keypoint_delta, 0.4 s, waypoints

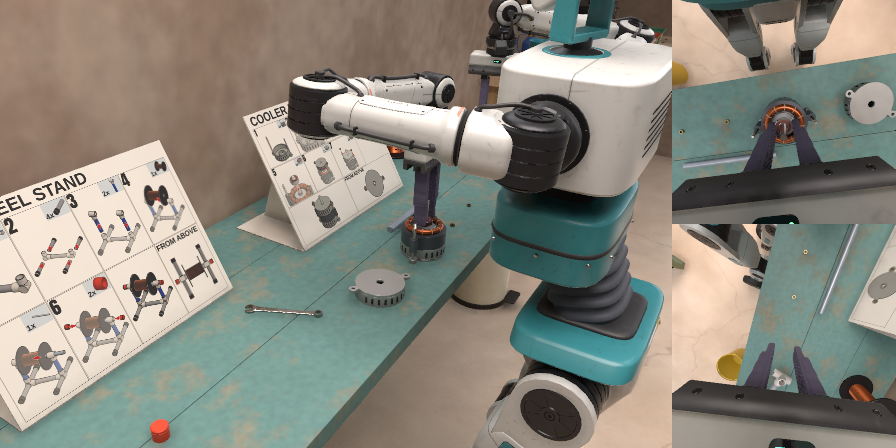R 381 440 1409, 0 100 0, -92 0 39, 34. L 183 537 1092, 0 100 0, -55 1 -83, 31. Base. Camera 618, 0 45 89, 100 0 0

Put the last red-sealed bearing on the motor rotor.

R500500500 L500501500494500491506500509 B500500500
